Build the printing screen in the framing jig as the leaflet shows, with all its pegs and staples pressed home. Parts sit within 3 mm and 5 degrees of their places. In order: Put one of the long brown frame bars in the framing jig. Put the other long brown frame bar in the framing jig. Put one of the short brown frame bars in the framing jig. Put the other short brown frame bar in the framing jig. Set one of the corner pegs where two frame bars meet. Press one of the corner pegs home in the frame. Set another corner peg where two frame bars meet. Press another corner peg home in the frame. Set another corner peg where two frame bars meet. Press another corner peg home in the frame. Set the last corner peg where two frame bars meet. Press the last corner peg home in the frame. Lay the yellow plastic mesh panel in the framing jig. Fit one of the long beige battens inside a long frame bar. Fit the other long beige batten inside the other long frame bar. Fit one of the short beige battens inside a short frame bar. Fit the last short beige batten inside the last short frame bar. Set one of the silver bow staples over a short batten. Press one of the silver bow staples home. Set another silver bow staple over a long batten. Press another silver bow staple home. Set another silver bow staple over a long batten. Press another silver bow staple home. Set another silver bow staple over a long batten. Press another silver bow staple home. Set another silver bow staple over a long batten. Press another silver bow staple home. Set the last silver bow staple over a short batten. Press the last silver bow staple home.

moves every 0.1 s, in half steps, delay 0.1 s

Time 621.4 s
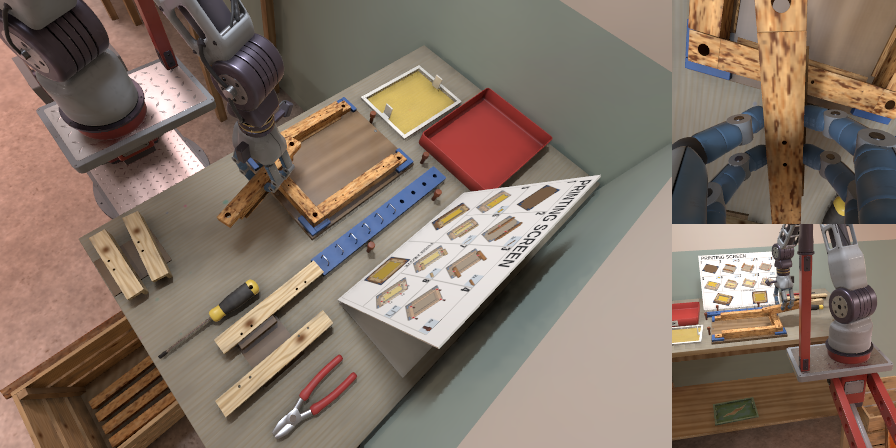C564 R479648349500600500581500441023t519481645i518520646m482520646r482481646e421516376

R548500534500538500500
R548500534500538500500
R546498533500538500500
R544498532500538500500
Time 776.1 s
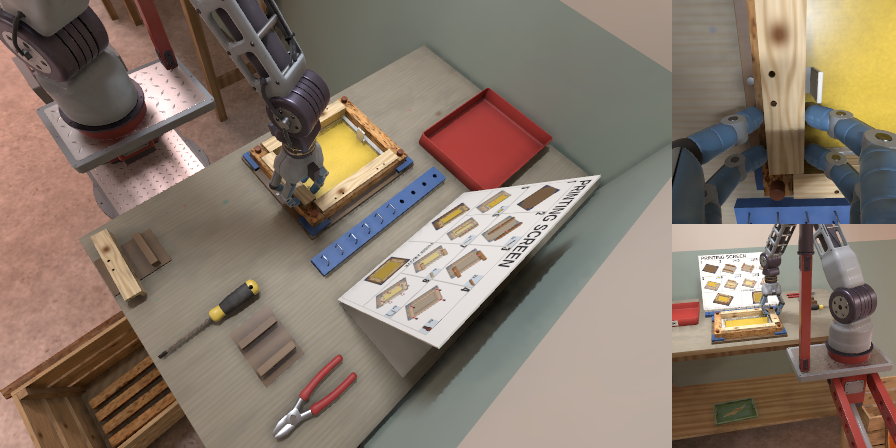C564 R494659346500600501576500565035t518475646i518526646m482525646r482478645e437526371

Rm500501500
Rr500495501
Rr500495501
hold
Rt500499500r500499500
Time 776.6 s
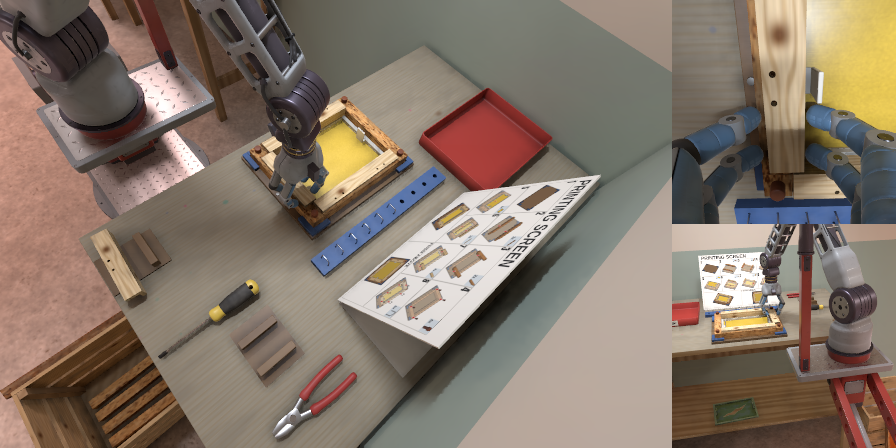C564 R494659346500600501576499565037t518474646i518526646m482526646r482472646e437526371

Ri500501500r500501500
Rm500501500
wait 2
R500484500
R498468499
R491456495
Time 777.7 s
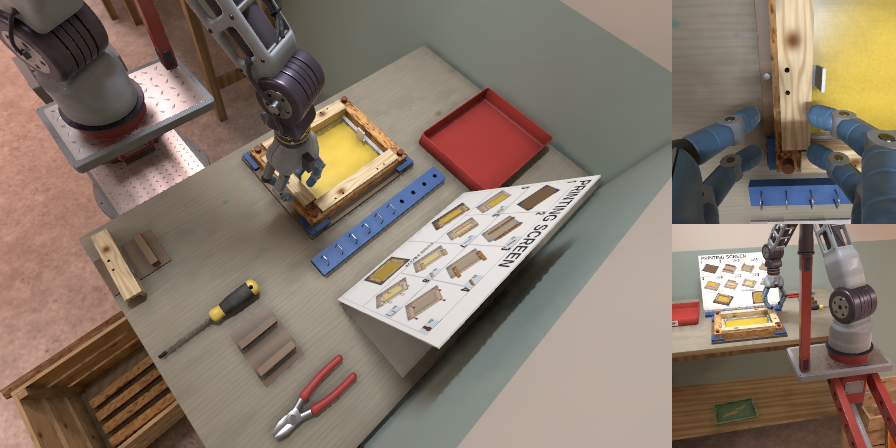C564 R492650344500600501576499565038t518473646i518527646m482527646r482473646e430521373

hold
R468502479
R436502459
R418502450
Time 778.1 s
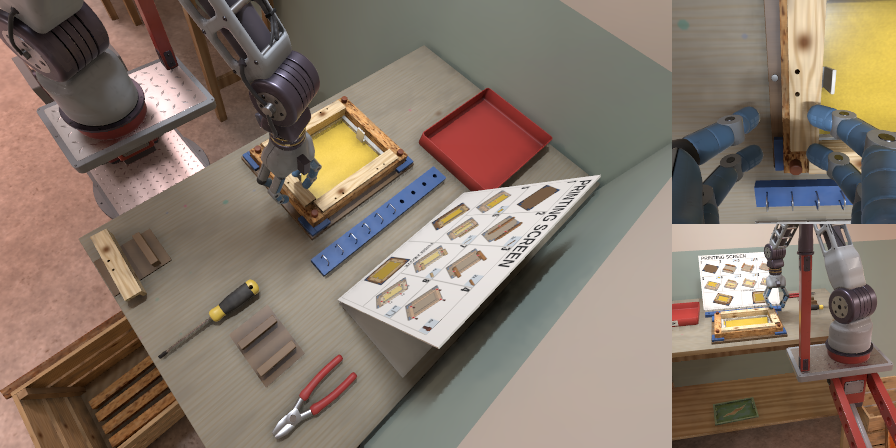C564 R485650340500600501576499565038t518473646i518527646m482527646r482473646e427520371

R420502451
R419502448
R421502449
R420500451
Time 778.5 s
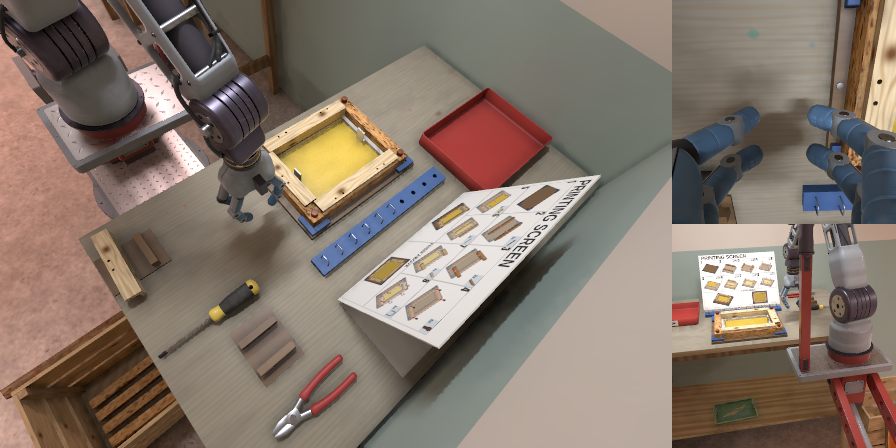C564 R468650330501600501576499565038t518473646i518527646m482527646r482473646e418517367

R420500451
R420502451
R421504449
R421502449
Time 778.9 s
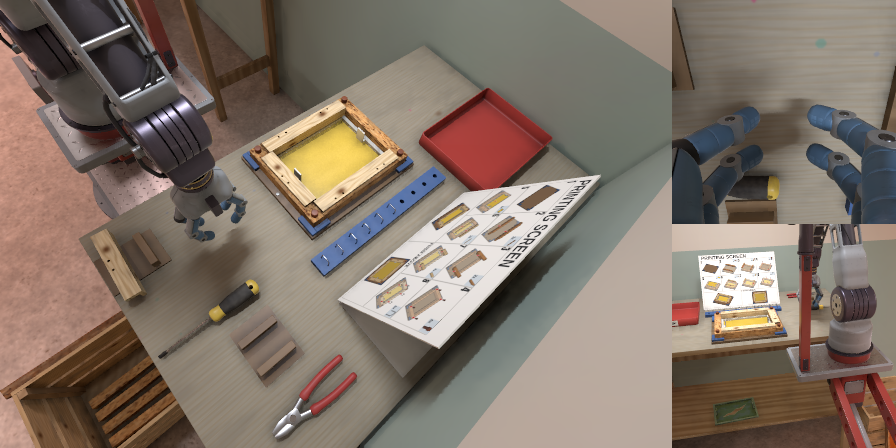C564 R451651319501600501576499565038t518473646i518527646m482527646r482473646e410516364

R419500448
R420500451
R422500450
R424500451
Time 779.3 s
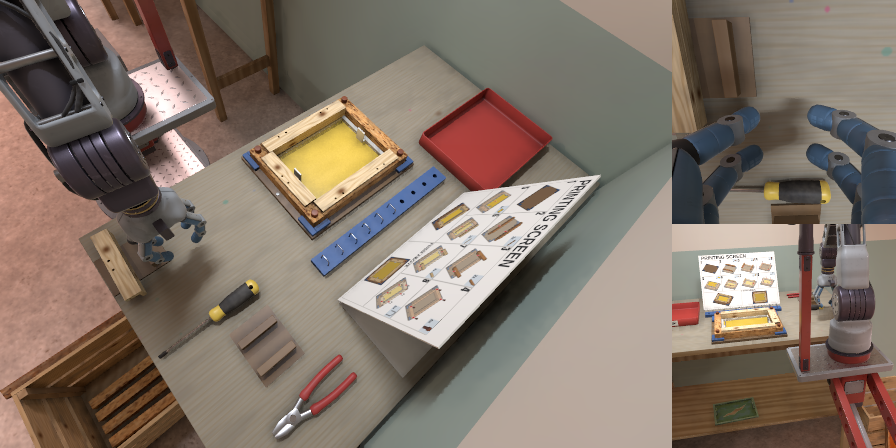C564 R434651309501600501576499565038t518473646i518527646m482527646r482473646e403515359

R426500452499502502500
R430502457
R436504462
R451514469
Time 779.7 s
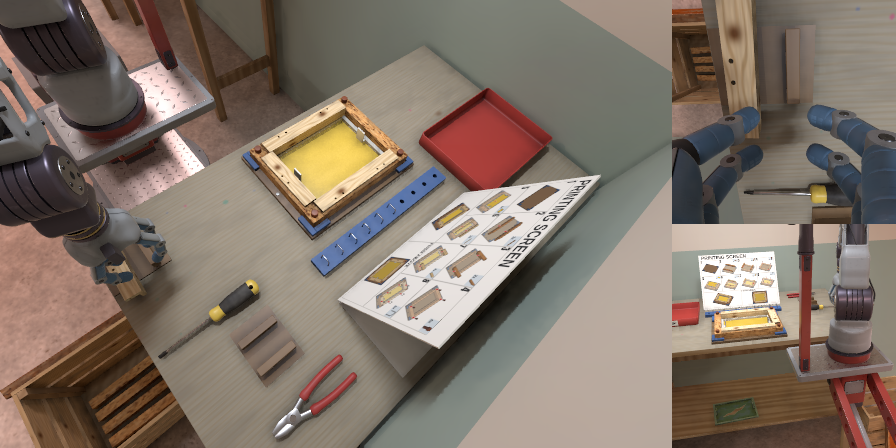C564 R420651299500600501577499564038t518473646i518527646m482527646r482473646e397516355

R465526477
R478534486
R489532492
R495528497
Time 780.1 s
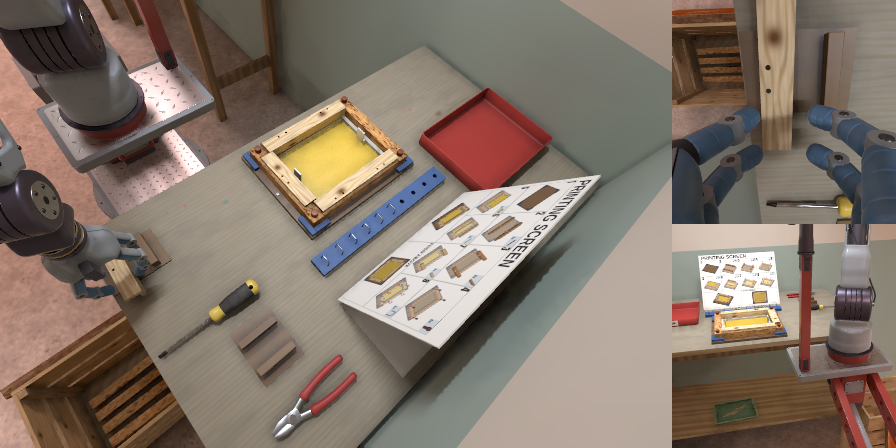C564 R414657296500600501577499564038t518473646i518527646m482527646r482473646e397518349

R496520498
R498510499
hold
R500500500
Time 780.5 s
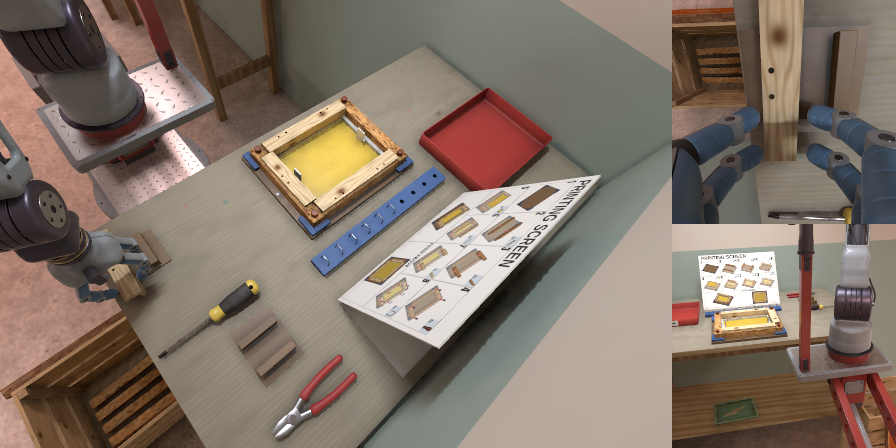C564 R414660296500600501577500564038t518473646i518527646m482527646r482473646e397520347

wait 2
R499504497500504500500
R496510495500508500500
R496514495
R498516499500504500500
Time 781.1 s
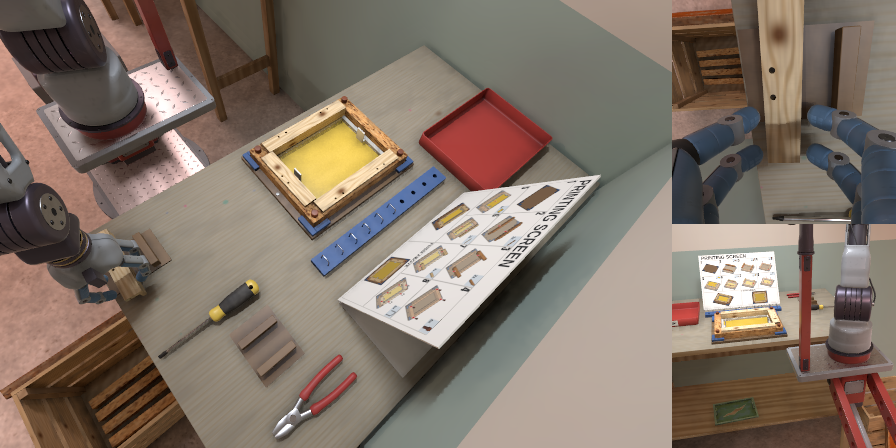C564 R413662295500600501579500561038t518473646i518527646m482527646r482473646e397521345

R500516500
R500514500
hold
hold
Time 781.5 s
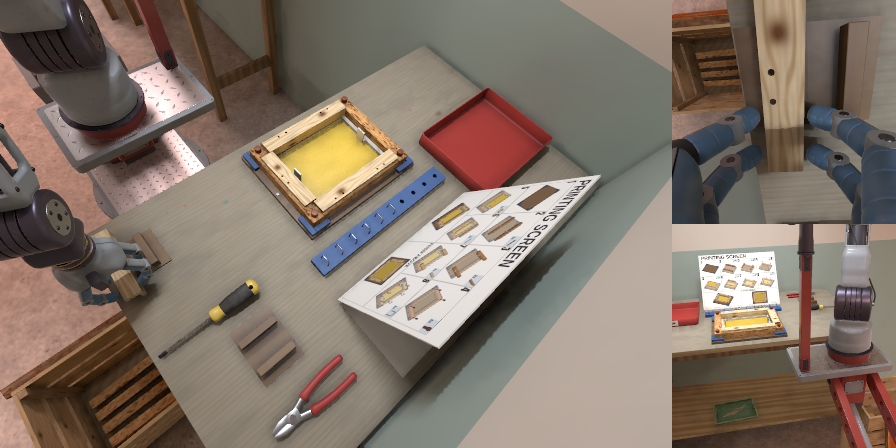C564 R413664295500600501580500561038t518473646i518527646m482527646r482473646e398522343

R499500502
hold
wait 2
Rt500503500i500497500m500497500r500503500
Rt500504500i500495500m500496500r500504500
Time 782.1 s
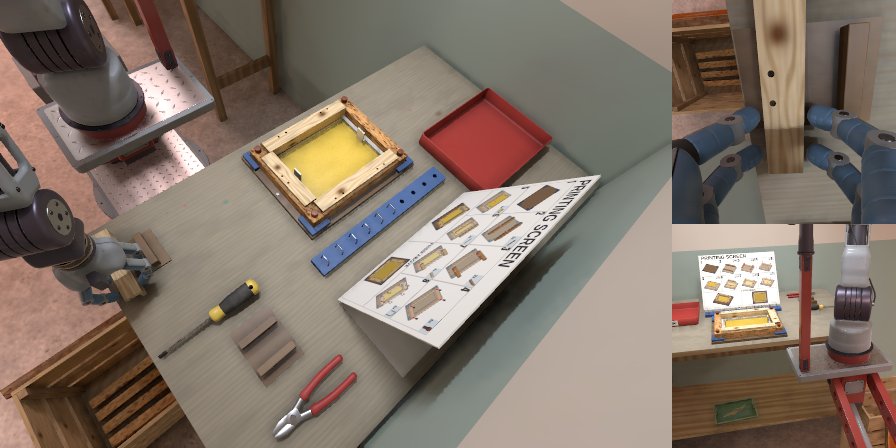C564 R413664295500600501580500561036t518474646i518527646m482527646r482474646e398522343

Rt500504500r500504500
Rt500501500i500498500m500499500r500501500
Rt500504499i500494498m500494499r500506499
Rt500507498i500489497m500489497r500511497
Rt500508497i500487496m500488496r500512496
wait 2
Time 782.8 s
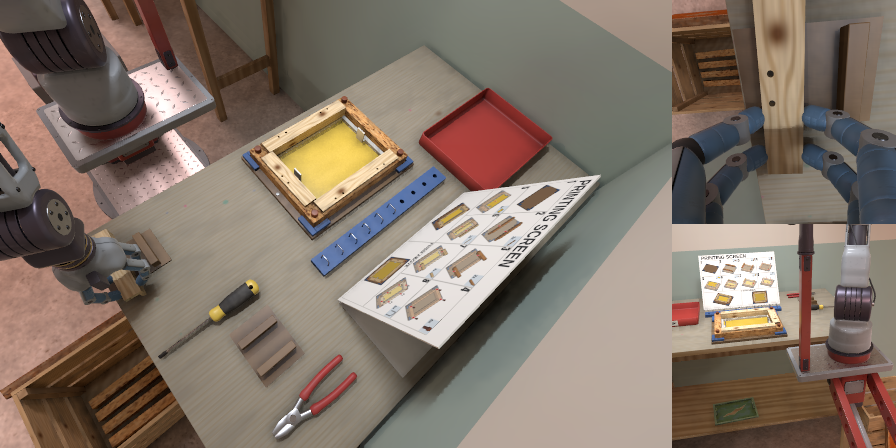C564 R413664295500600501580500561027t518478646i518522646m482522646r482478646e398522343

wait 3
Rt500512496i500482494m500483494r500518494
Rt500516494i500477491m500478491r500523491
Rm500477491
Rm500478492
Rt500515495i500478491m500479492r500521492
Rt500514495i500479492
R500498500m500480493r500520492
R500494500
R500488500t500513496i500480493m500481494r500519493
